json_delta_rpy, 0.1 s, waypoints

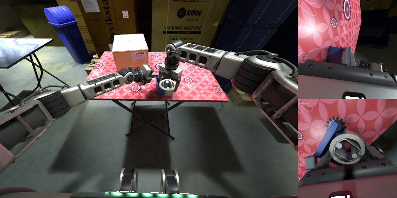R 570 -98 47, 1 0 -100, -64 -77 0, 97. L 634 -30 71, 60 -70 -40, 5 -46 89, 0. Camera 117 2 449, 65 1 -76, 2 -100 0

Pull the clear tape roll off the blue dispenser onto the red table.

{"right": {"position": {"x": 0.1, "y": 0.0, "z": 2.0}, "grip": 0.79}, "left": {"position": {"x": -0.2, "y": 0.1, "z": -2.6}, "rotation": {"roll": 0.4, "pitch": 0.3, "yaw": 0.0}}}
